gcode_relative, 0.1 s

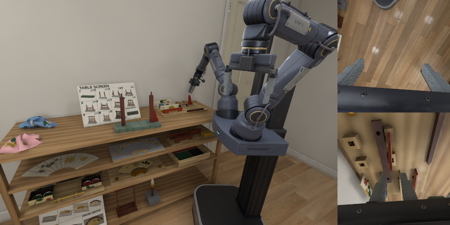R 264 -610 158, 37 18 -91, -42 91 0, 25. L 258 458 416, 0 0 -100, -71 71 0, 110. Base. Camera 502 954 544, -2 -93 -36, -100 1 3

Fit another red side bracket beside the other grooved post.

T1 G91 G1 X-11.1 Y-6.8 Z-3.6 A-0.1 B0.1 C0.2 S25.1
